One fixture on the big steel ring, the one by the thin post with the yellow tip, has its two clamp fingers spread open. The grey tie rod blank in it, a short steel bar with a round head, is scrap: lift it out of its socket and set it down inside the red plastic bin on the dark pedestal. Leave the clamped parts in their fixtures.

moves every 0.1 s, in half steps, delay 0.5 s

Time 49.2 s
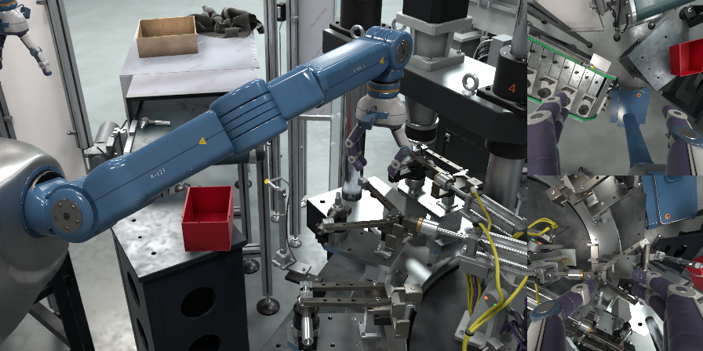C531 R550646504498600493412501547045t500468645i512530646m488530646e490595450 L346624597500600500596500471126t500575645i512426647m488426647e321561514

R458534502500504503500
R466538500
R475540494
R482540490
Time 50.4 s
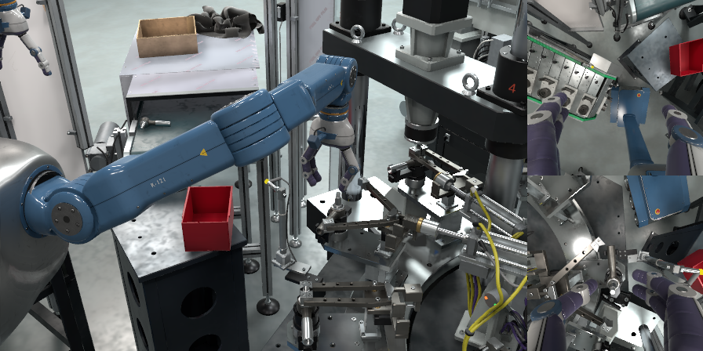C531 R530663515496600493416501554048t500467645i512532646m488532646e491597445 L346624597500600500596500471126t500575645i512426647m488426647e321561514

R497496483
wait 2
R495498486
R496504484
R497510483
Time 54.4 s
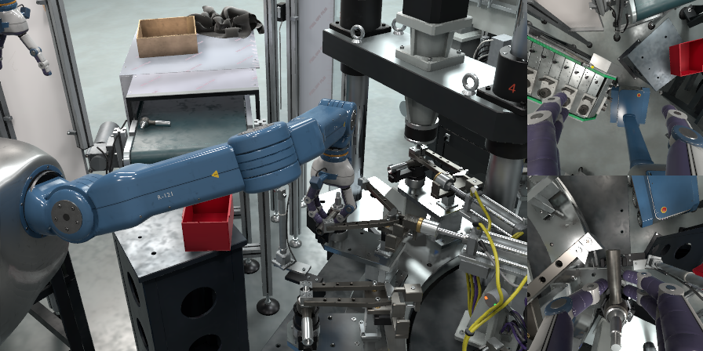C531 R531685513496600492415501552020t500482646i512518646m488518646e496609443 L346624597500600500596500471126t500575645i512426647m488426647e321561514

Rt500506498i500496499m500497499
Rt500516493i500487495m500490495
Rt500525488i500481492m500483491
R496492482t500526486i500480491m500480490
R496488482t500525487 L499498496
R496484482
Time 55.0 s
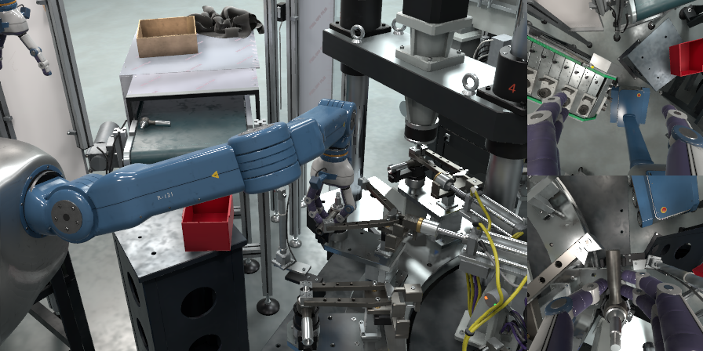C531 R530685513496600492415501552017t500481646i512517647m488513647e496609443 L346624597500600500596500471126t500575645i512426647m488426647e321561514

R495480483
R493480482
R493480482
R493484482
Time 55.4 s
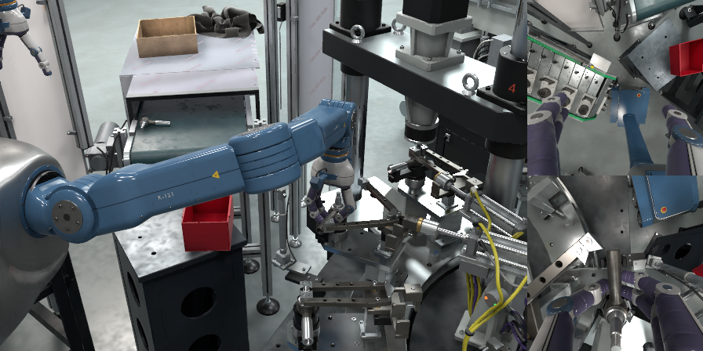C531 R531685513496600492415501552012t500484644i512515646m488512646e496609443 L346624597500600500596500471126t500575645i512426647m488426647e321561514

R493486482
hold
hold
hold
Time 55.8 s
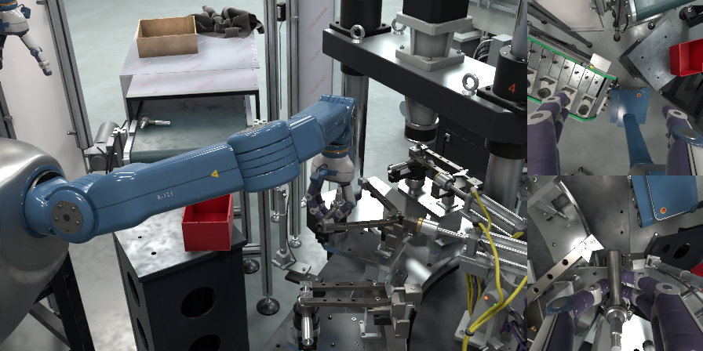C531 R531683513496600492415501552012t500484644i512515646m488512646e496608443 L346624597500600500596500471126t500575645i512426647m488426647e321561514

R495484486
R493474490
R493466493
R492464494
R493460496
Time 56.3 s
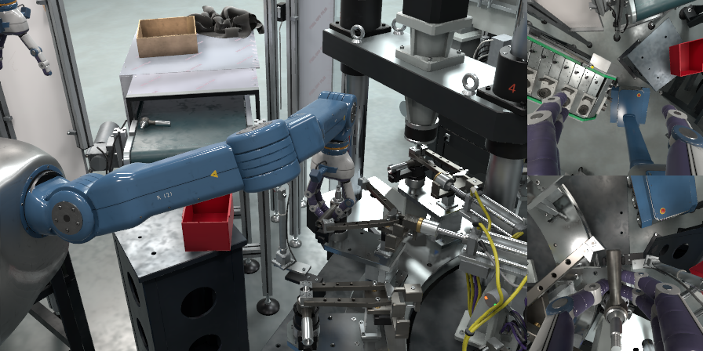C531 R530681513496600492415501552012t500484644i512515646m488512646e496608443 L346624597500600500596500471126t500575645i512426647m488426647e321561514

R494460497501502501500
R493456498
R491452503
R486454508
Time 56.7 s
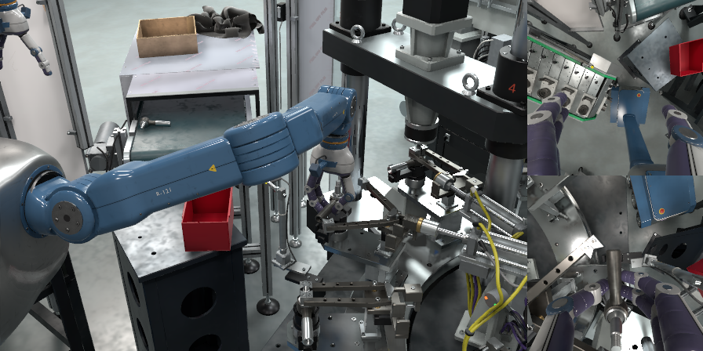C531 R530677514496600492415501552012t500484644i512515646m488512646e495604444 L346624597500600500596500471126t500575645i512426647m488426647e321561514

R479456515
R470460521501502499500
R467464526
R464470529500504500500t500524489m500479490
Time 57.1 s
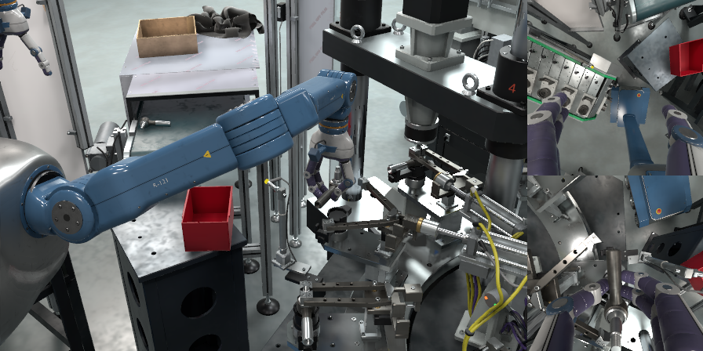C531 R530670517496600492415500553012t500484644i512515646m488512646e492599447 L347624597500600500596500471126t500575645i512426647m488426647e321561514

R460476533500508500500
R456482538501508501500
R453486538501508501500
R451490539500508500500
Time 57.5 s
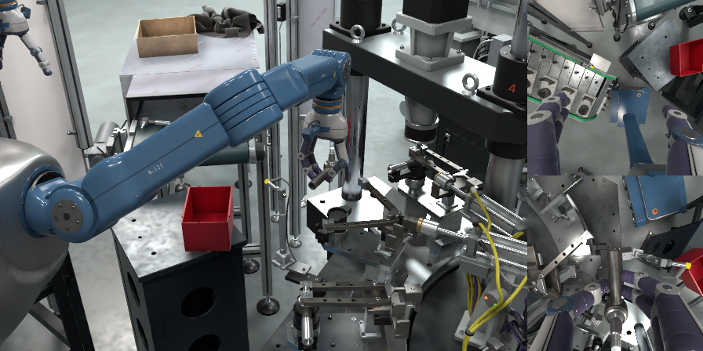C531 R526661522496600493415501553012t500484644i512514646m488512646e488591452 L346624597500600500596500471126t500575645i512426647m488426647e321561514

R449492542501508499500
R446494542503508500500
R447494540501508501500
R446498545501508501500
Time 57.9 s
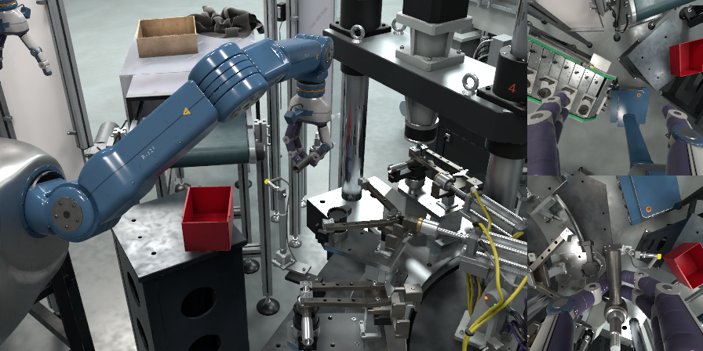C531 R518657531496600492417501556012t500484645i512514646m488512646e482583461 L346624597500600500596500471126t500575645i512426647m488426647e321561514

R446500547501508501500
R446500547503508500500
R447500549503508500500
R446504547503510500500
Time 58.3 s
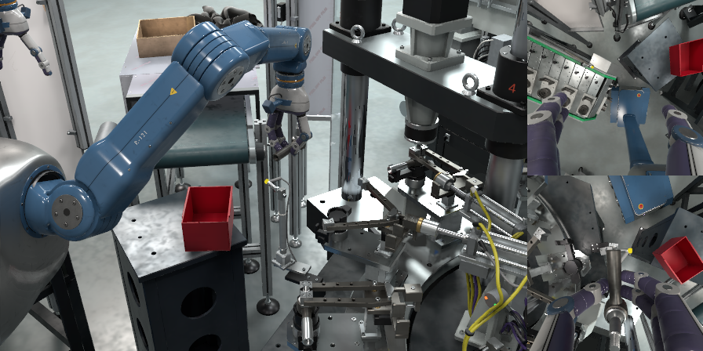C531 R508656542496600493420501560012t500484645i512514646m488512646e474578470 L346624597500600500596500471126t500575645i512426647m488426647e321561514

R444508546501510501500
R444510543501508501500
R444510546501508501500
R443512547501508499500
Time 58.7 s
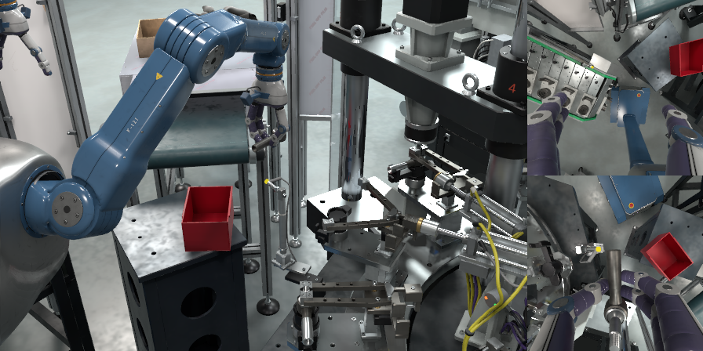C531 R497656553496600493424501565012t500484645i512514646m488512646e466576482 L346624597500600500596500471126t500575645i512426647m488426647e321561514

R443518545501508499500
R441520543503508500500
R444520537501508501500
R449522536501508501500
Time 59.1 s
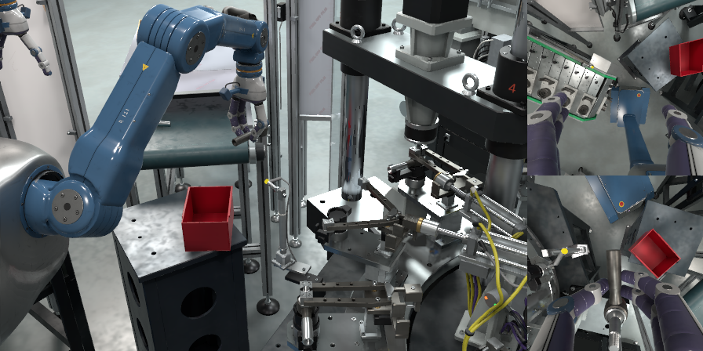C531 R485659565495600493428501569012t500484645i512514646m488512646e457576492 L346624597500600500596500471126t500575645i512426647m488426647e321561514

R450530535503508500500
R456538529503508500500
R460546525501508501500
R469550519501508501500
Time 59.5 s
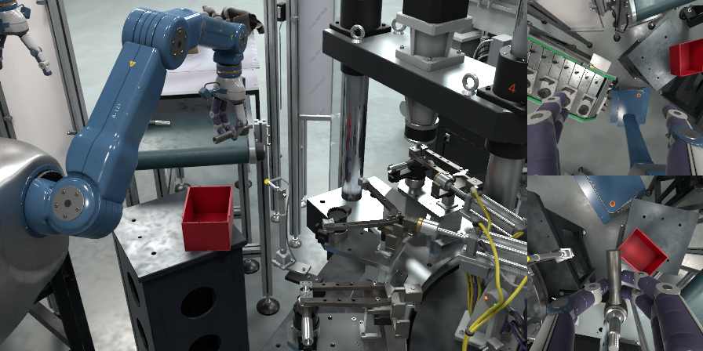C531 R473663576495600493432502573012t500484645i512514646m488512646e448579502 L346624597500600500596500471126t500575645i512426647m488426647e321561514

R473554515503506500500
R479552510503506500500
R480554505501506499500
R484554504501506499500
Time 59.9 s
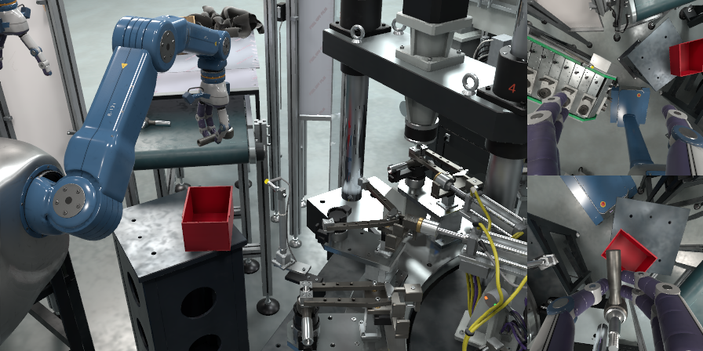C531 R463670584495600494436501577012t500484645i512514646m488512646e441584510 L346624597500600500596500471126t500575645i512426647m488426647e321561514

R489552503
R492552500
R493548498
R493546498
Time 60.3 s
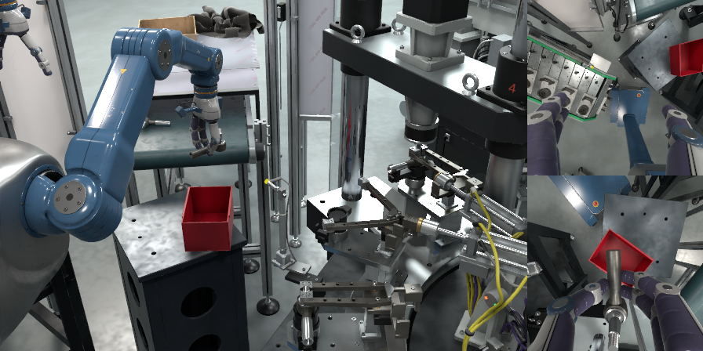C531 R457682589494600494440501580012t500484645i512514646m488512646e438591516 L346624597500600500596500471126t500575645i512426647m488426647e321561514

R494542497
R496540496
R497536494
R499530496
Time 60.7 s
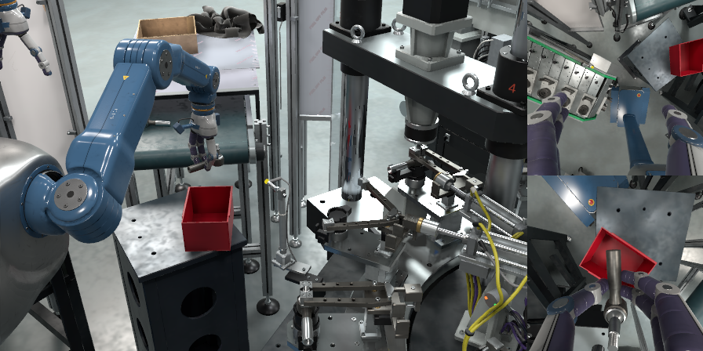C531 R455695591494600494442501582012t500484645i512514646m488512646e438598520 L346624597500600500596500471126t500575645i512426647m488426647e321561514

R499528496
R497524494
R497520494
R497508494
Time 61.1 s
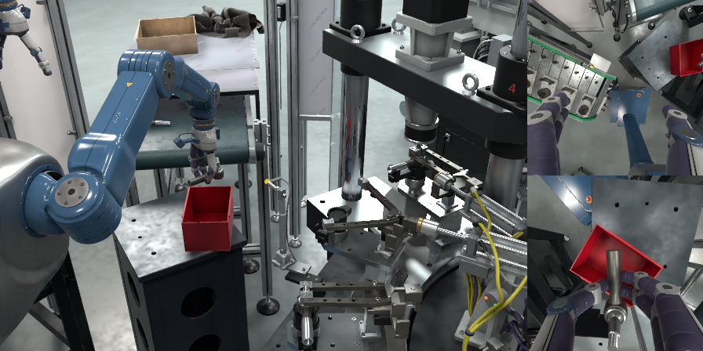C531 R454705592494600494442501582012t500484645i512514646m488512646e438604523 L346624597500600500596500471126t500575645i512426647m488426647e321561514

hold
hold
hold
hold
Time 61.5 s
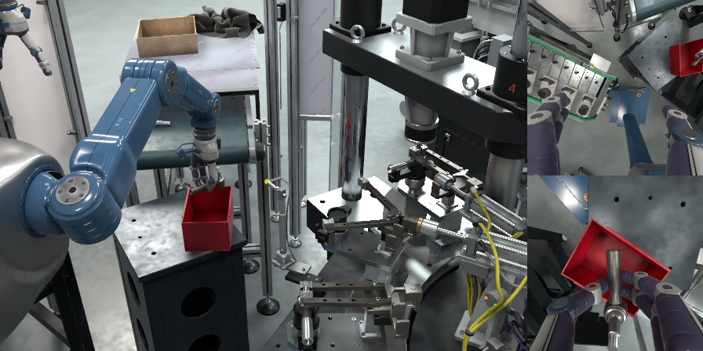C531 R454712592494600495442501582012t500484645i512514646m488512646e438609525 L346624597500600500596500471126t500575645i512426647m488426647e321561514

R497496494
R497498494
R499502493
R499508493
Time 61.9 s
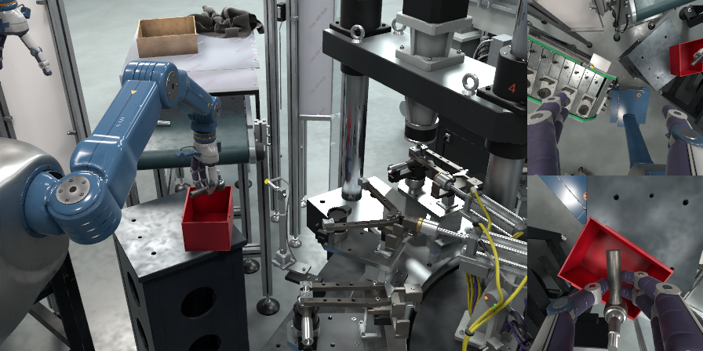C531 R454714592494600495442501582012t500484645i512514646m488512646e439610525 L346624597500600500596500471126t500575645i512426647m488426647e321561514

R499516493
R497522494
R497528491
R497532491
R497536491
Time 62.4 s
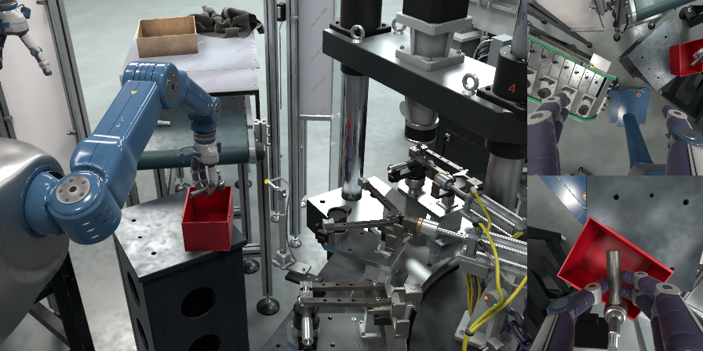C531 R454715592494600495442501582012t500484645i512514646m488512646e439610525 L346624597500600500596500471126t500575645i512426647m488426647e321561514

R497538491500500500500
R496540490
R496540490
R494538489500500500500
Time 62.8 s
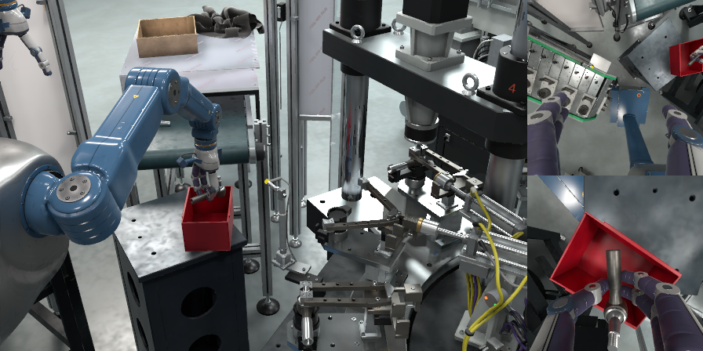C531 R454720592494600495442501582012t500484645i512514646m488512646e439614526 L346624597500600500596500471126t500575645i512426647m488426647e321561514

R496534487t500524488m500479489
R496532484
R495528483
R495524483499500501500
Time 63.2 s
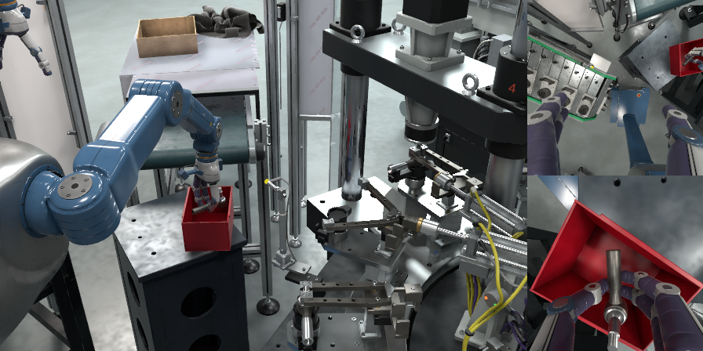C531 R454729592494600494442501582012t500484645i512514646m488512646e440622528 L346624597500600500596500471126t500575645i512426647m488426647e321561514

R496520482
R495518477
R493512479
R492510477497500500500
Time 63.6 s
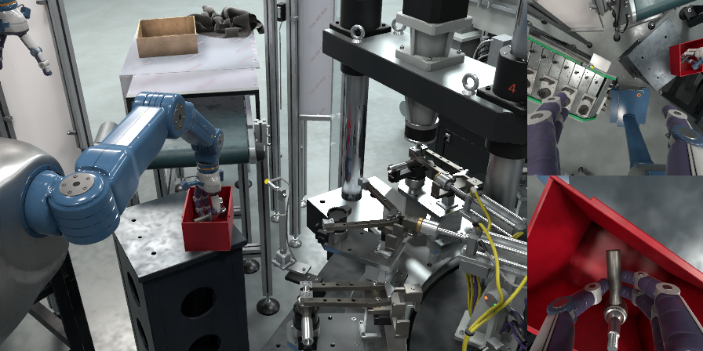C531 R454738592494600494442501582012t500484645i512514646m488512646e440629529 L346624597500600500596500471126t500575645i512426647m488426647e321561514

R492510477
R493508476
R495506474
R493506473
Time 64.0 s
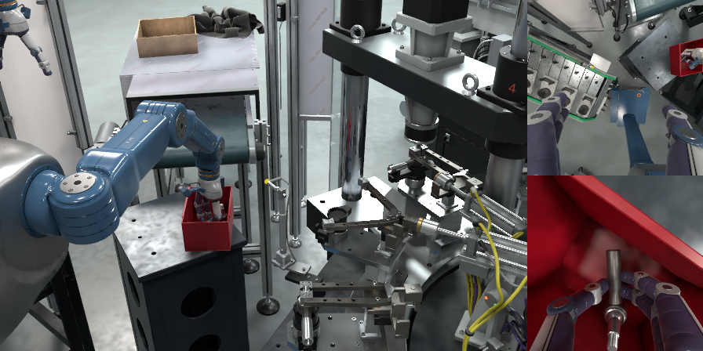C531 R454742592494600494442501582012t500484645i512514646m488512646e440634529 L346624597500600500596500471126t500575645i512426647m488426647e321561514

hold
hold
hold
R492504472
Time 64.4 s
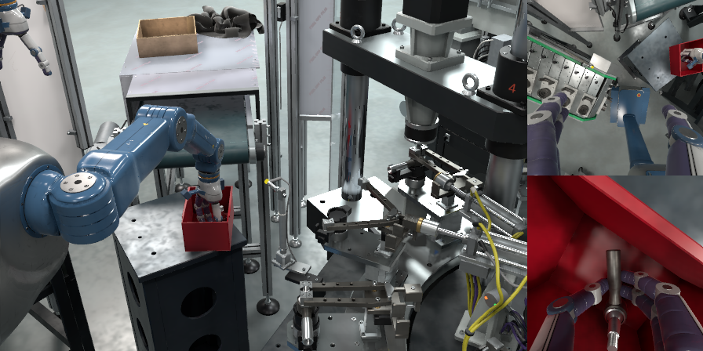C531 R454744592494600494442501582012t500484645i512514646m488512646e440636529 L346624597500600500596500471126t500575645i512426647m488426647e321561514

R492506472496500501500
R490506473
R492506472
hold
hold
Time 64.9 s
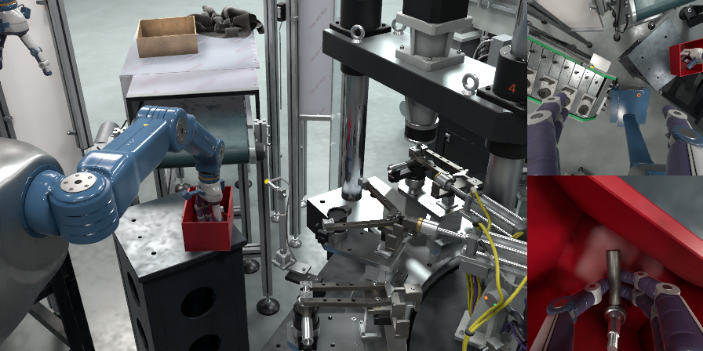C531 R454745592494600495442501582012t500484645i512514646m488512646e440636529 L346624597500600500596500471126t500575645i512426647m488426647e321561514

hold
hold
hold
hold
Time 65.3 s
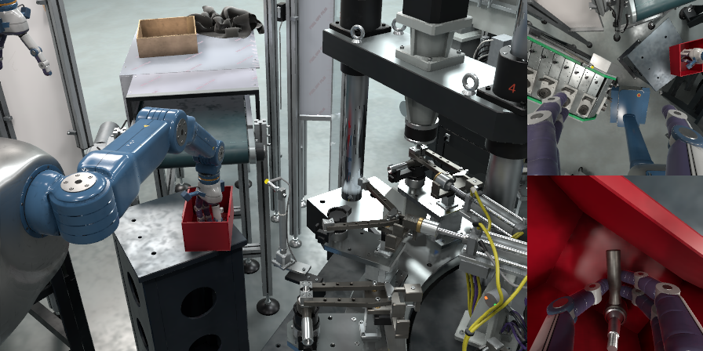C531 R454746592494600494442501582012t500484645i512514646m488512646e440637529 L346624597500600500596500471126t500575645i512426647m488426647e321561514

Ri500482493
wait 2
R492504472496500501500t500513495i500490497m500489495
R490506470t500499500i500499500m500499500
Rt500498500i500502500m500502500
Rt500496500i500504500m500504500
Rt500492500i500510500m500512500
Rt500491500m500512500
Rt500495500i500506500m500509500
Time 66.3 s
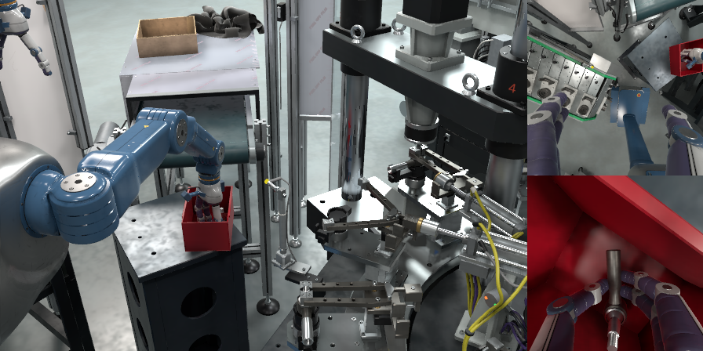C531 R454746592494600494442501582013t500484645i512515646m488512646e440638529 L346624597500600500596500471126t500575645i512426647m488426647e321561514

Rm500503500
R492506469493500501500
hold
hold
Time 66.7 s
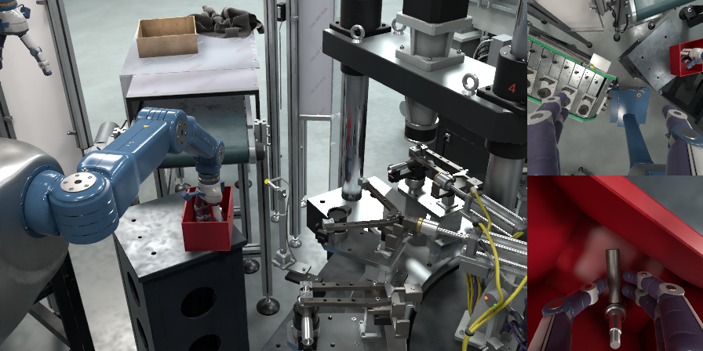C531 R454745592494600495442501582026t500477646i512521646m488519646e440637529 L346624597500600500596500471126t500575645i512426647m488426647e321561514

R491508467496500501500
hold
hold
R491496467
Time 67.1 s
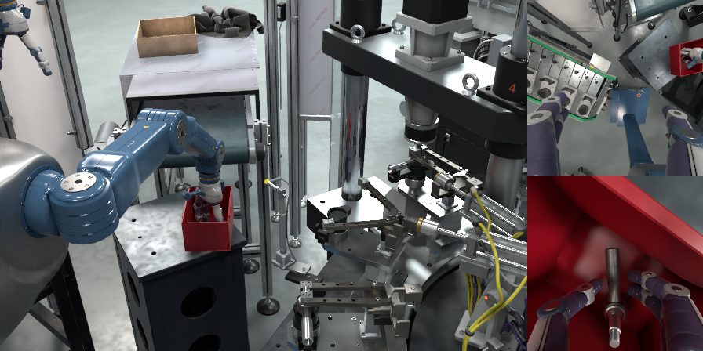C531 R454745593494600494442501582035t500474646i512525646m488525646e440638529 L346624597500600500596500471126t500575645i512426647m488426647e321561514

R492484469
R493476470496500501500
R490472470496500501500
R490464473
R492460477496500501500
R493458479
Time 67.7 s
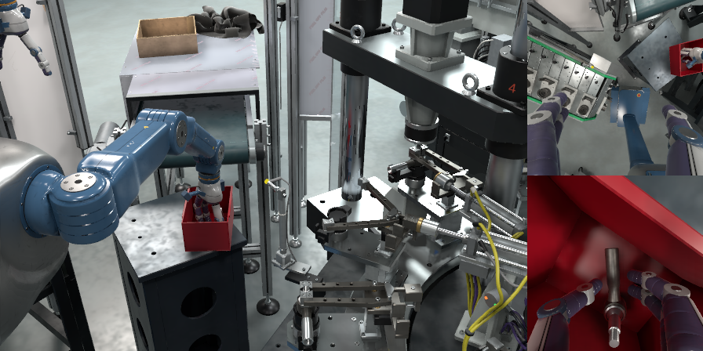C531 R454745593494600494442501582034t500474646i512525646m488525646e440637529 L346624597500600500596500471126t500575645i512426647m488426647e321561514

R493458479496500501500
R493456482497500500500
R493458482
R495458483
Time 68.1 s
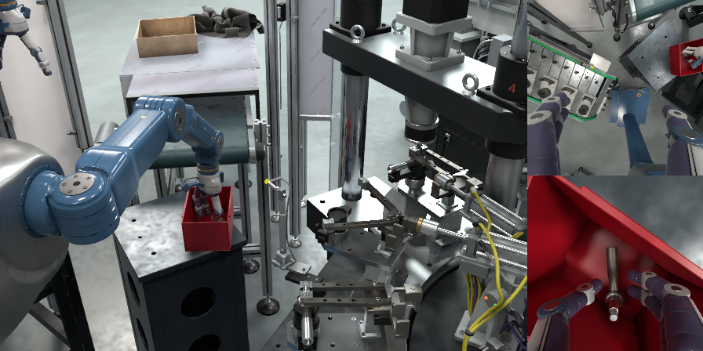C531 R454737593494600495442501582034t500474646i512525646m488525646e440629529 L346624597500600500596500471126t500575645i512426647m488426647e321561514

R496462484
R497472486499500501500
R497478489
R497488489
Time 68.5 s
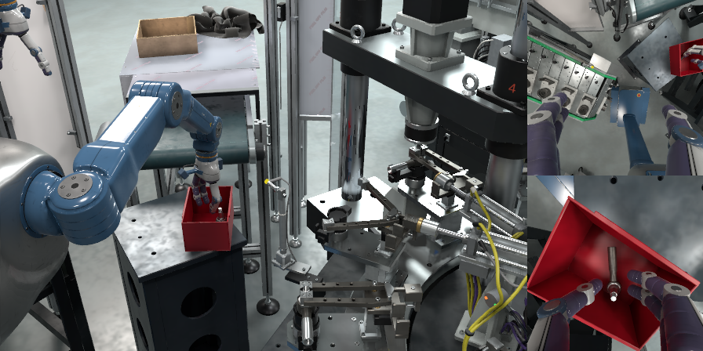C531 R454727593494600495443500582034t500474646i512525646m488525646e439621528 L346624597500600500596500471126t500575645i512426647m488426647e321561514

hold
hold
hold
R497498491
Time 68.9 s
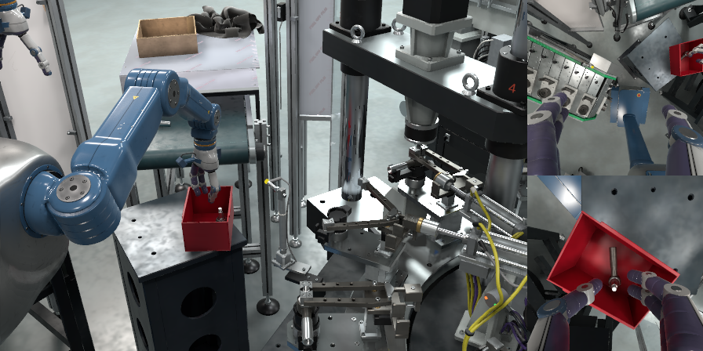C531 R453719593494600495443501582034t500474646i512525646m488525646e439614526 L346624597500600500596500471126t500575645i512426647m488426647e321561514

Rt500494500i500507500m500506500
R497492491t500482500i500518500m500518500
R497486491t500471500i500529500m500529500
R497482489t500464500i500536500m500534500
R496480487t500470500i500534500m500534500
R497476489t500481499
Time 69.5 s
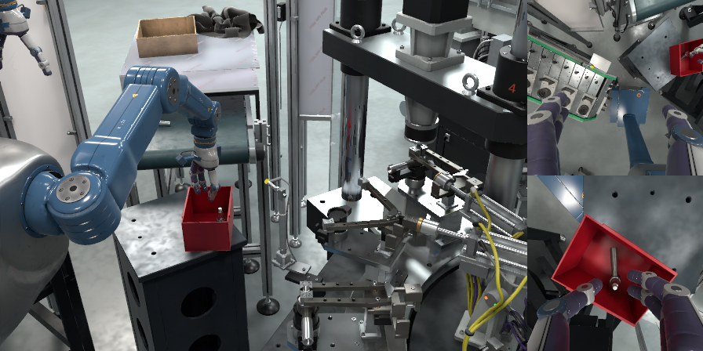C531 R453717593494600495443501582034t500474646i512525646m488525646e439613526 L346624597500600500596500471126t500575645i512426647m488426647e321561514

R497472491t500492500
R496470490t500494499
R499466490
R499466490t500498500
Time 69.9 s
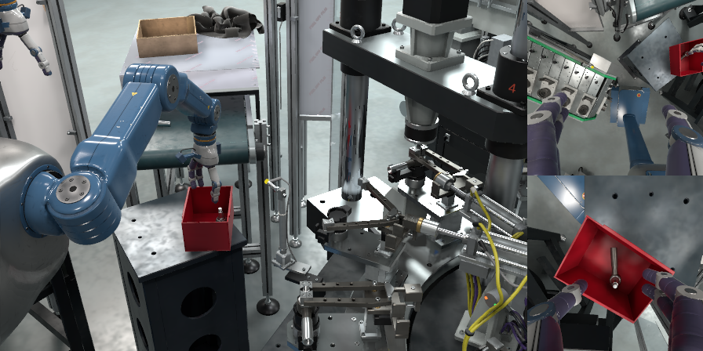C531 R453715592494600495443501582089t500446647i512552647m488551647e439611526 L346624597500600500596500471126t500575645i512426647m488426647e321561514

R499466490
R499464490t500501500
R499462490
R497462489
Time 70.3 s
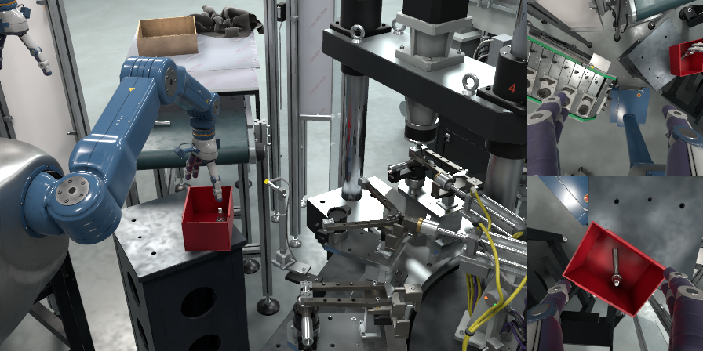C531 R453710591494600495443501582127t500427646i512574647m488574647e438607524 L346624597500600500596500471126t500575645i512426647m488426647e321561514

R499462490
R497464491
R497464491
R497466491
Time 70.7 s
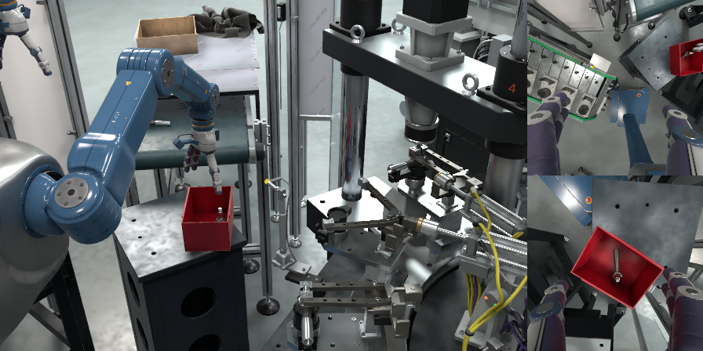C531 R453703591494600495443501582127t500425646i512574647m488574647e438602522 L346624597500600500596500471126t500575645i512426647m488426647e321561514

R497468491
R499470490
R497472491
R497474491
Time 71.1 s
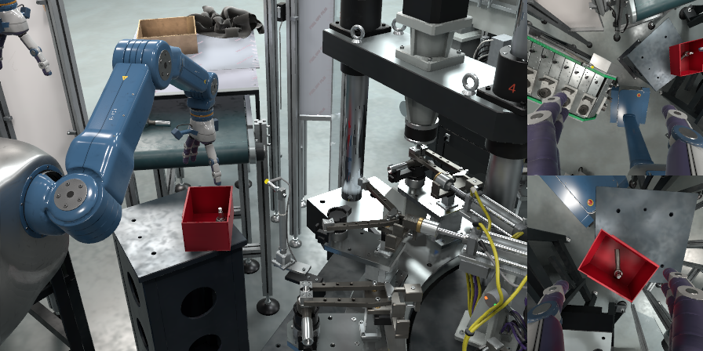C531 R453696589494600495443501582127t500425645i512574647m488574647e437596520 L346624597500600500596500471126t500575645i512426647m488426647e321561514

R499476493
R499482493
R496486493
R496490493
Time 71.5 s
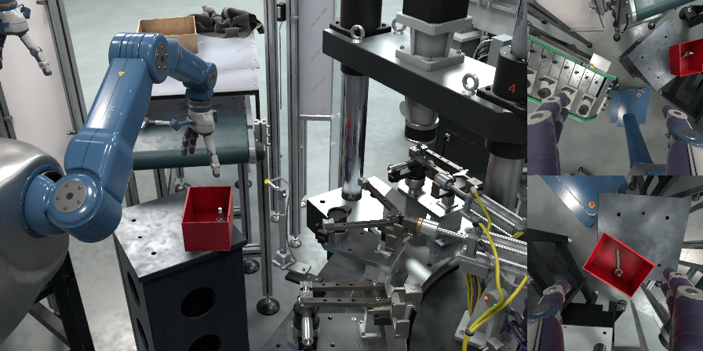C531 R453689589494600495443501582127t500425645i512574647m488574647e436592518 L346624597500600500596500471126t500575645i512426647m488426647e321561514

hold
hold
R499498496
hold
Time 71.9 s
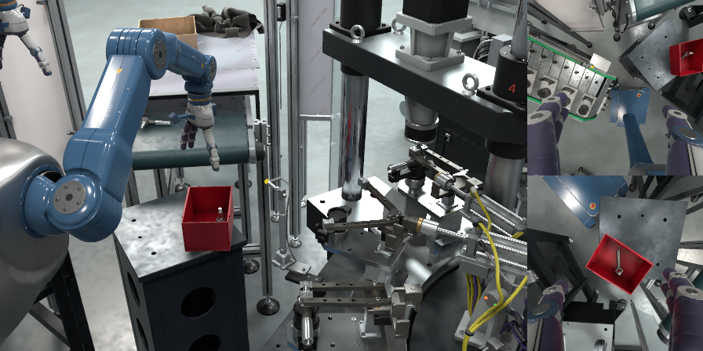C531 R453685588494600495443501582127t500425645i512574647m488574647e436590516 L346624597500600500596500471126t500575645i512426647m488426647e321561514

hold
hold
hold
hold
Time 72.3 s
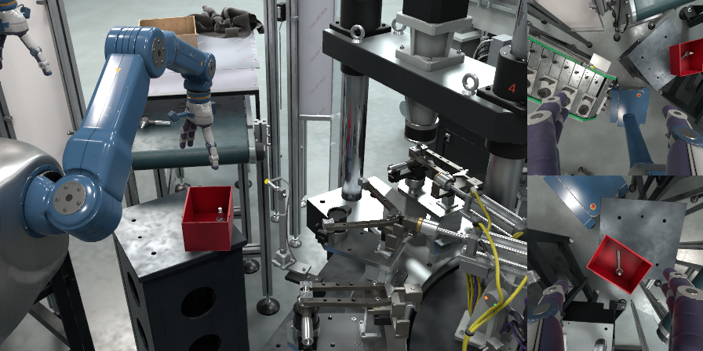C531 R453683588494600495443501582127t500425645i512574647m488574647e436589516 L346624597500600500596500471126t500575645i512426647m488426647e321561514

hold
hold
hold
hold
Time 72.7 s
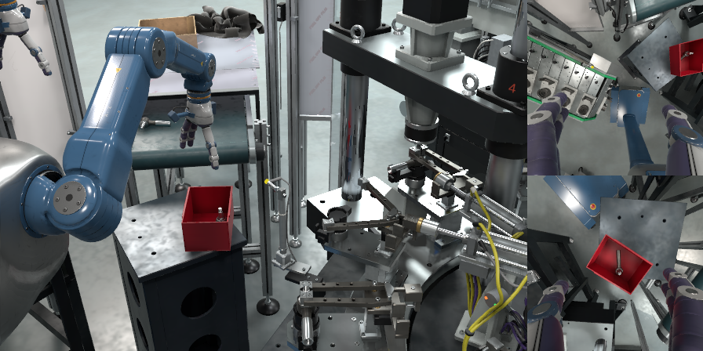C531 R453683588494600495443501582127t500425645i512574647m488574647e436589516 L346624597500600500596500471126t500575645i512426647m488426647e321561514

hold
hold
hold
hold
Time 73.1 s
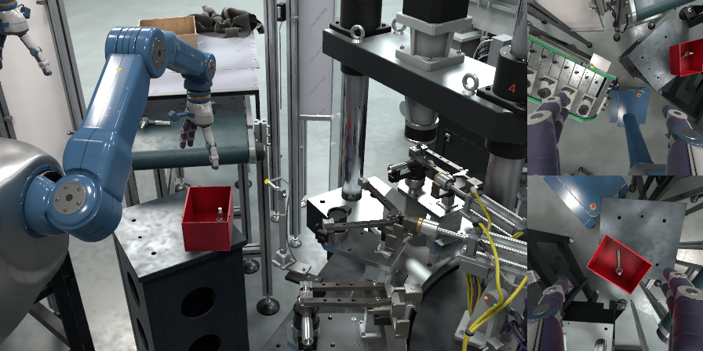C531 R453683588494600495443501582127t500425645i512574647m488574647e436589516 L346624597500600500596500471126t500575645i512426647m488426647e321561514

done
